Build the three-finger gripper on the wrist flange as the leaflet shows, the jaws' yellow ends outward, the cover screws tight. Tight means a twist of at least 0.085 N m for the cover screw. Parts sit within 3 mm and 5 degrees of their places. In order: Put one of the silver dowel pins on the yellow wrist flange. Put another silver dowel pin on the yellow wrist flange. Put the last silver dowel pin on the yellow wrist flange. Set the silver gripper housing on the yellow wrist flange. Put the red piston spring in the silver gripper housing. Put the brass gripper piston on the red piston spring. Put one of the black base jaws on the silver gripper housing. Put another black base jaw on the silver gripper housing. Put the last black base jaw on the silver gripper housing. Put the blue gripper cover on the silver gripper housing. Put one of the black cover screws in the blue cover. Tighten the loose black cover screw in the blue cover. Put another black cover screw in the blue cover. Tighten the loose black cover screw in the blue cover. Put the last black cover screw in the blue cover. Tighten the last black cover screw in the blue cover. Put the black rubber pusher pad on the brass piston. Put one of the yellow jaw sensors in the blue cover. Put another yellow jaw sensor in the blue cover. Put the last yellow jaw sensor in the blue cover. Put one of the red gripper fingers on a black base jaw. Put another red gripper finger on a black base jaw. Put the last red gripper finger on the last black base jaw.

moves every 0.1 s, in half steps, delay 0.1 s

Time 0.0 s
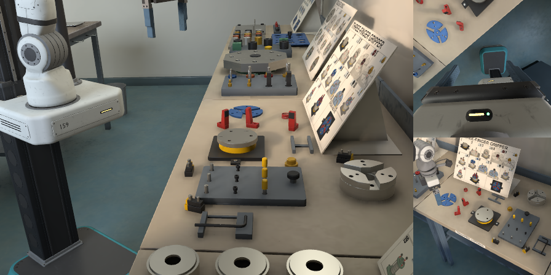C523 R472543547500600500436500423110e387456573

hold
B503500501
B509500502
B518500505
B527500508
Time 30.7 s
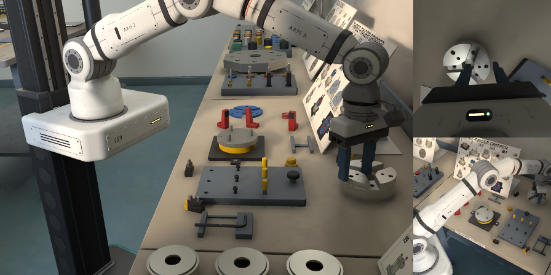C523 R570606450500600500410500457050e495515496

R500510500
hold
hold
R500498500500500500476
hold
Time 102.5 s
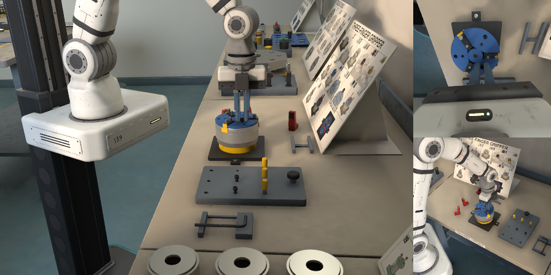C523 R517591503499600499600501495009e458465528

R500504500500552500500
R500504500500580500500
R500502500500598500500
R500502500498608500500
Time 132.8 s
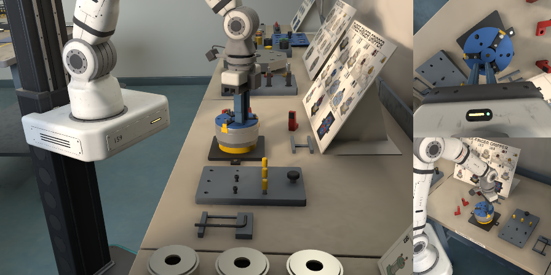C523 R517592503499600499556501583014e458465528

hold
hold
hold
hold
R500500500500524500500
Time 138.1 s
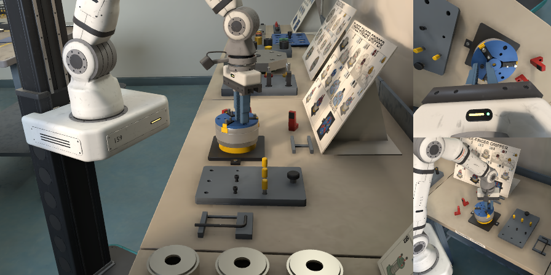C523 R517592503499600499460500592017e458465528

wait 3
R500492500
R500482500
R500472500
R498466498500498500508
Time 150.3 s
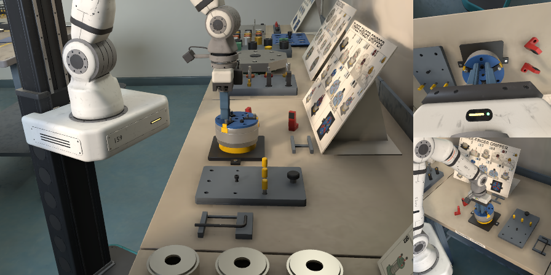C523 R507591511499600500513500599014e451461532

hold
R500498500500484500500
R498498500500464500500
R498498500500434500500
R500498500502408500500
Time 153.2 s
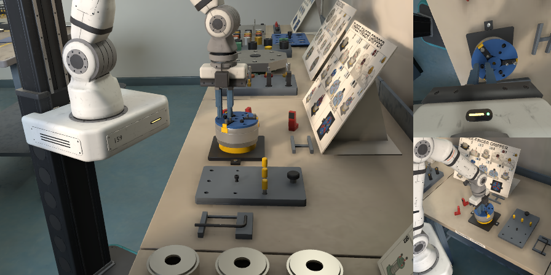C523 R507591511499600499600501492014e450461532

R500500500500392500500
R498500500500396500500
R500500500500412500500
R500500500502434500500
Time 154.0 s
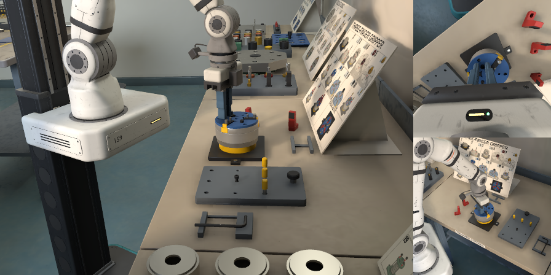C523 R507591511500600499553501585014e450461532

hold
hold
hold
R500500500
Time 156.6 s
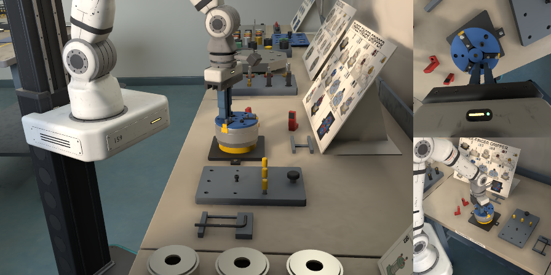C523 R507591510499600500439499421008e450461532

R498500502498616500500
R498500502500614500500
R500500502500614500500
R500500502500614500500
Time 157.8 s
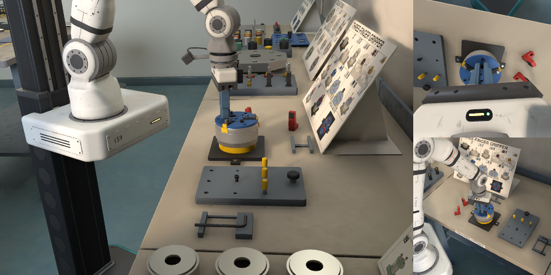C523 R507591511499600500488500599008e450461532

R500500500500514500500
hold
hold
hold
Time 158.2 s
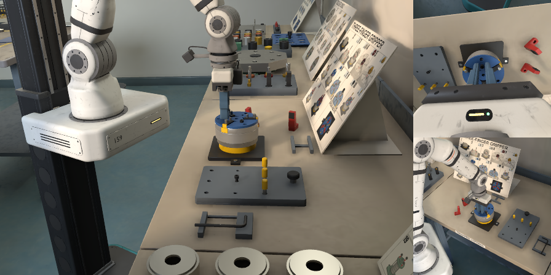C523 R507591511499600500512500599014e451461532

R500500500500484500500
R500500500500464500500
R500500500500434500500
R500500500502408500500
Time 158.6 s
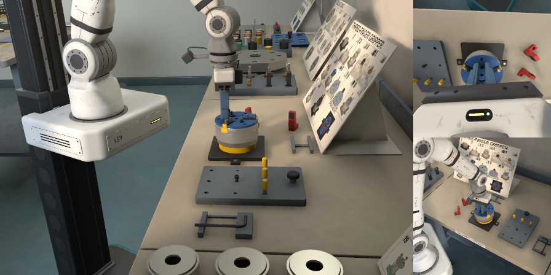C523 R507591511499600499495501600014e451461532

R500498500502396500500
R500498500502392500500
R500500500500392500500
R500500500500392500500
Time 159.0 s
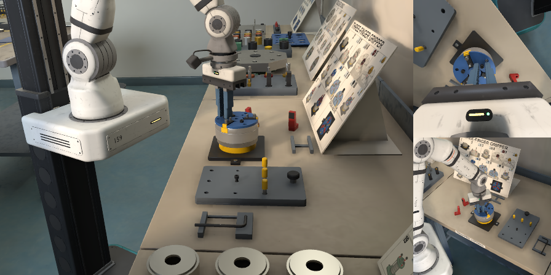C523 R507591511499600500435500576014e450461532

R500500500502392502500
R500500500502392502500
R500500500502392500500
R498500500500392500500
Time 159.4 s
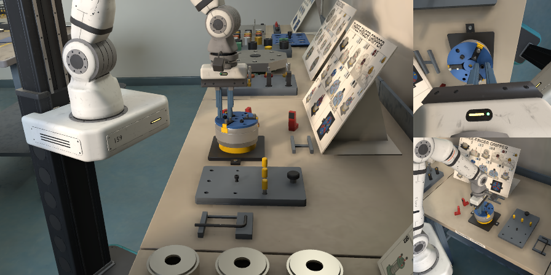C523 R507591511499600500400499498014e451461532

R498500500500392500500
R500500500502392500500
R502500500502392500500
R500498500500392500500
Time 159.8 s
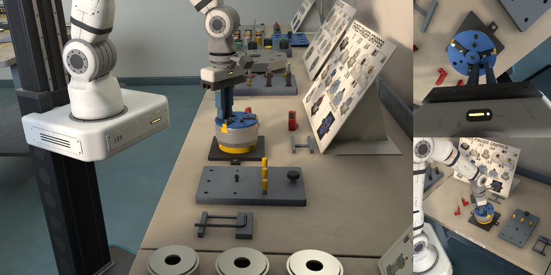C523 R507591511499600500431499428014e450461532

R500498500500392502500
R500500500500392502500
R500500500502392500500
R498500500502392500500
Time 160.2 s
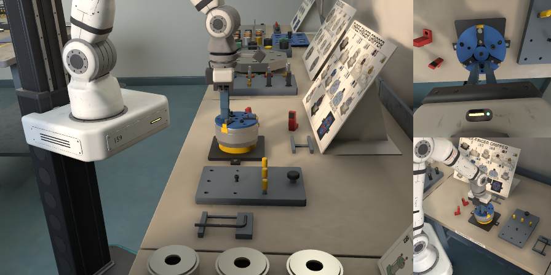C523 R507591511499600499492499400014e451461532

R500500500500392500500
R500500500500392500500
R500500500502392502500
R500500500502394502500
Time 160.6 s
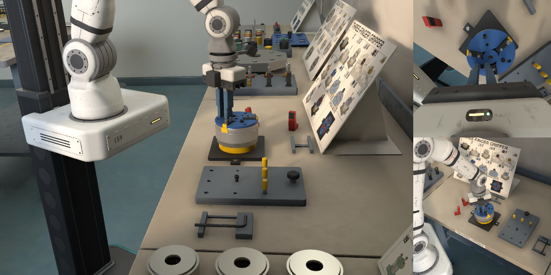C523 R507591511500600499565500424014e450461532

R500500500500394500500
R500500500500392500500
R498498500502392500500
R500500500502392500500
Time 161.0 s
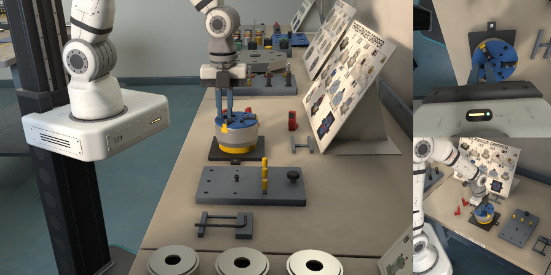C523 R507591511499600499600501501014e451461532

R500500500502392500500
R500500500500394500500
R500498500500412500500
R500500500500434500500
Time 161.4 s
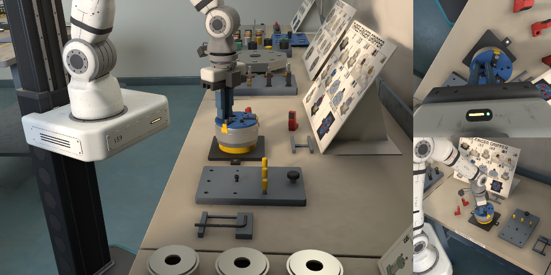C523 R507591511499600499571501570014e450461532

R500500500500462500500
hold
hold
R500498500502502500486
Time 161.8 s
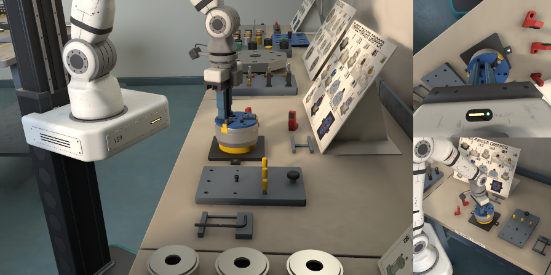C523 R507591511499600499553501585014e450461532

hold
R500500500500500500500
hold
hold
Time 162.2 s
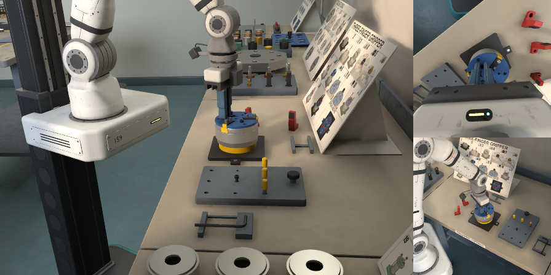C523 R507591511499600500554501584009e450461532

hold
R500500500500526500500
R500500500500554500500
R500500500498582500500
R500500500498602500500
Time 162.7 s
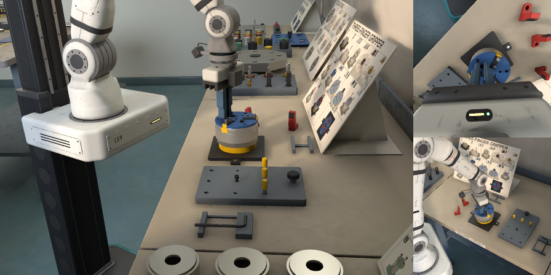C523 R507591511499600500568501573009e450461532

R500500500498612500500
R500500500498614500500
R500500500498614500500
R500500500500614500500
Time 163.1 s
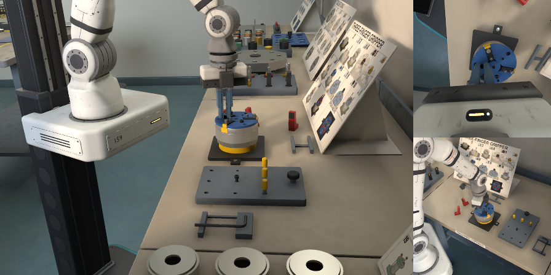C523 R507591511499600499599501515009e450461532

R500500500500614500500
R500500500498614500500
R500500500498614500500
R500500500498614498500
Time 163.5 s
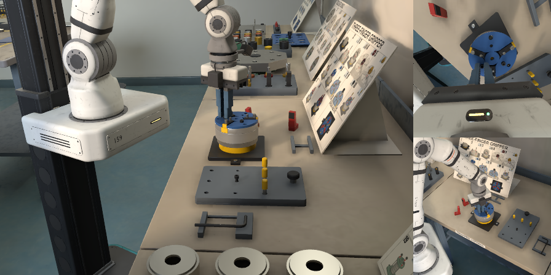C523 R507591511499600500578500437009e451461532

R500500500500614498500
R500500500500614500500
R500500500498614500500
R500500500498614500500
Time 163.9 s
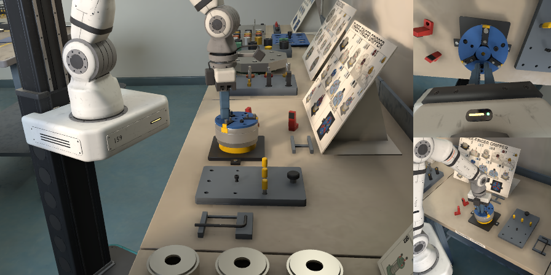C523 R507591511499600500496500400009e450461532

R500500500498614500500
R500500500500616500500
R500500500498616498500
R500500500498614498500
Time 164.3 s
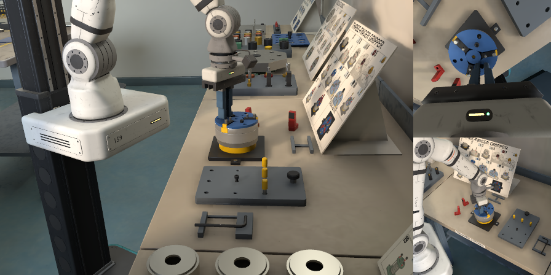C523 R507591511499600500424499436009e451461532

R500500500498614500500
R500500500500614500500
R500500500500614500500
R500500500498614500500
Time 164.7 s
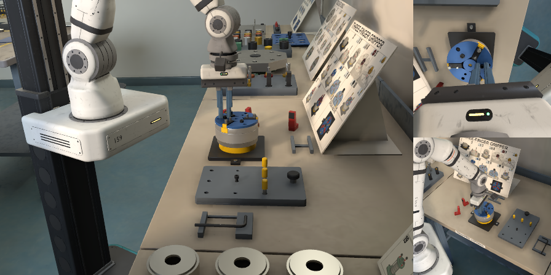C523 R507591511499600500401499513009e451461532

R500500500498614500500
R500500500498614498500
R500500500498614498500
R500500500498610500500
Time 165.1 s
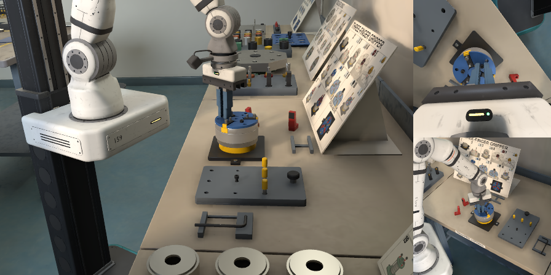C523 R507591511499600500442500582009e451461532

R500500500500594500500
R500500500500572500510
R500500500498540500505
hold
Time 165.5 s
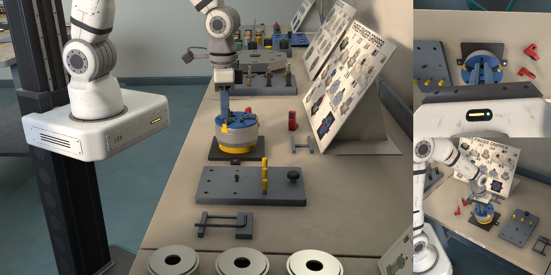C523 R507591511499600500507500600009e451461532

hold
hold
hold
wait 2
R500500500502484500500
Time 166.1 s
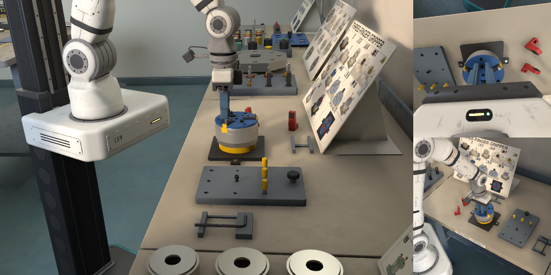C523 R507591511499600499512501599014e451461532

R500498500502464500500
R500498500500434500500
R498498500500408500500
R498500500502396500500
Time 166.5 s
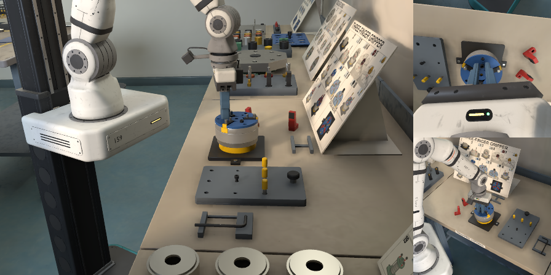C523 R507591510499600499487500599014e451461532

R500500500502394500500
R500500500502392500500
R500500500500390500500
R500500500500392500500
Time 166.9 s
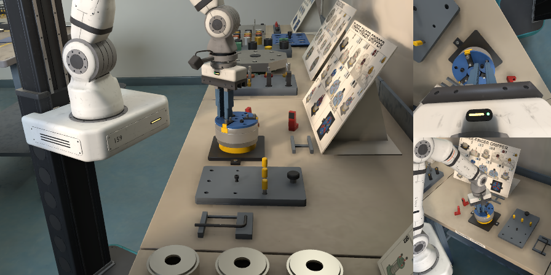C523 R507591511499600500422500562014e450461532

R500500500502392502500
R500500500502392502500
R500500500502392500500
R500500500500392500500
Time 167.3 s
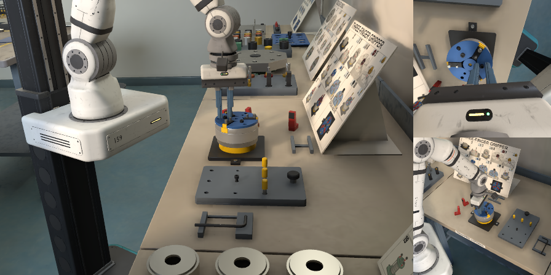C523 R507591510499600500401499488014e451461532

R500498500500392500500
R500500500502392500500
R500500500502392502500
R500500500500392502500
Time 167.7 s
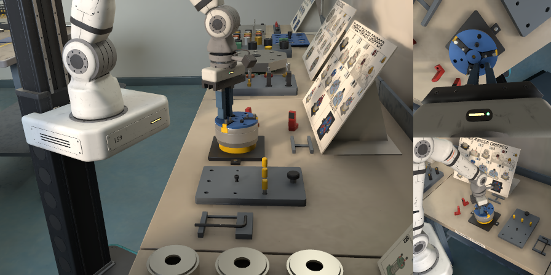C523 R507591511499600500438499422014e450461532

R500500500500392500500
R498500500502392500500
R500498500502392500500
R500498500500392500500
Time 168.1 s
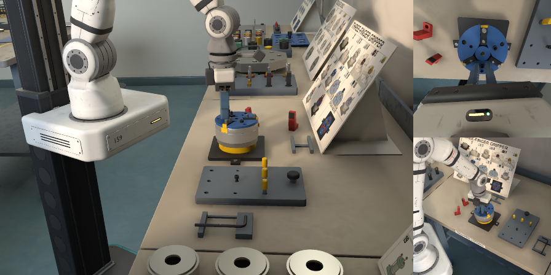C523 R507591511499600500512500401014e450461532

R500500500500392500500
R500500500500392500500
R500500500502392502500
R500500500502392502500
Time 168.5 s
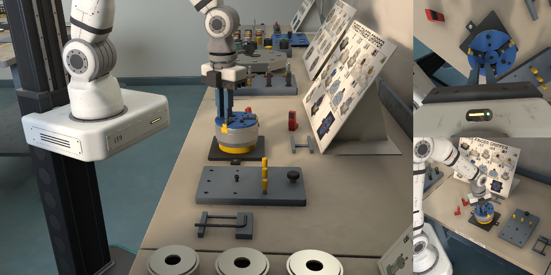C523 R507591511499600499572500430014e450461532

R500500500502392500500
R500500500500392500500
R500500500500392500500
R500500500502392500500
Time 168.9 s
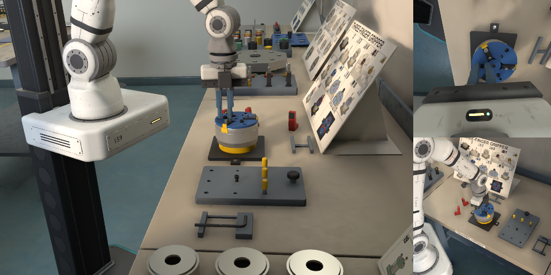C523 R507591510499600499599501511014e451461532

R500500500502394500500
R500498500500410500500
R500498502500434500500
R500500500500464500500
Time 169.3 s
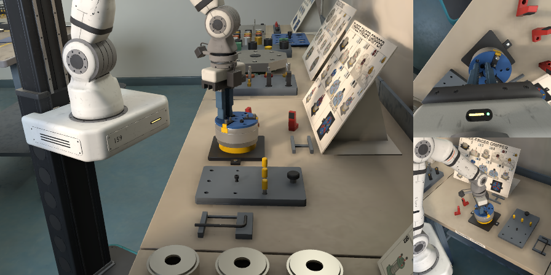C523 R507591511499600499566501575014e450461532

R498500500500486500500
hold
R500500500500500500486
hold
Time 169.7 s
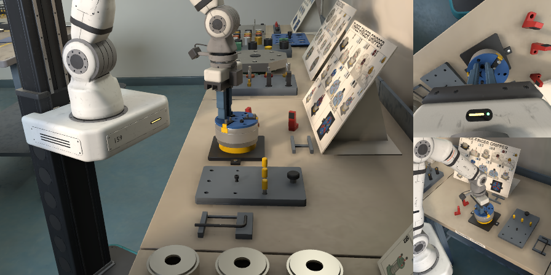C523 R507591511499600499552501585014e450461532

hold
hold
hold
hold
R500498500500526500500
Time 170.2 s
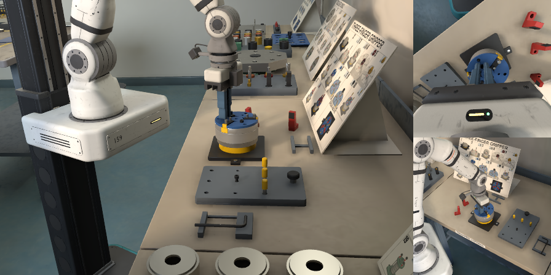C523 R507591511499600499553501585008e450461532

R500498500500554500500
R500500500500584500500
R500500500498602500500
R500500500498612500500
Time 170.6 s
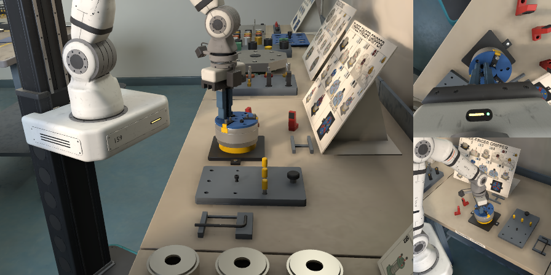C523 R507591511499600500579501562008e451461532

R500500500498614498500
R500500500498614498500
R500500500498614500500
R500500500500614500500
